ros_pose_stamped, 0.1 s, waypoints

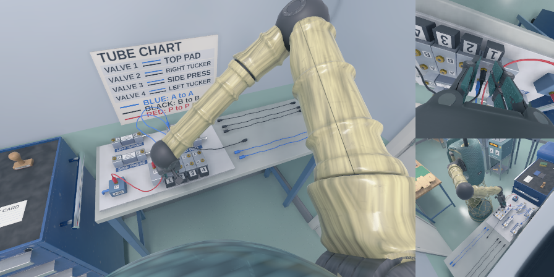R 606 -18 82, 37 1 -93, -3 100 -1, 28. Base. Head -18 47. Camera 127 -25 764, 65 -21 -73, -31 -95 0
pose: {position: {x: 0.6065, y: -0.0175, z: 0.0822}, orientation: {x: -0.017, y: 0.982, z: -0.001, w: 0.190}}
gripper: {position: 0.0278}
base: {forward: 0.0000, left: 0.0000, turn_left: 0.000}
head: {pan: -0.314, tilt: 0.820}

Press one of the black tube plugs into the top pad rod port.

pose: {position: {x: 0.6065, y: -0.0175, z: 0.0842}, orientation: {x: -0.012, y: 0.983, z: 0.000, w: 0.185}}
base: {forward: 0.0006, left: 0.0000, turn_left: 0.000}
head: {pan: -0.306, tilt: 0.821}
